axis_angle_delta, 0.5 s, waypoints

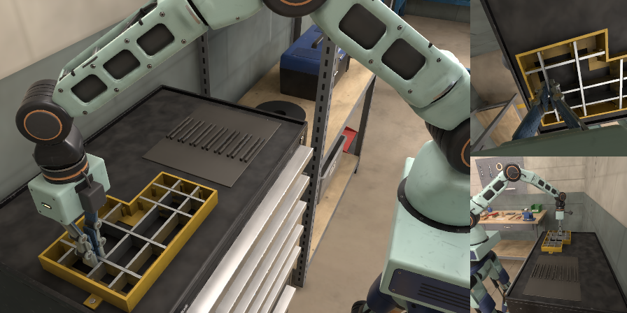R 558 277 35, 0 0 -100, -8 -100 0, 4. Base. Camera 143 624 604, 32 -73 -61, -92 -39 -1

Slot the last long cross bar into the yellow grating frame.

position: 0.0 0.0 -0.2; rotation: 0.00 0.40 0.92 0.1; gripper: 2.2
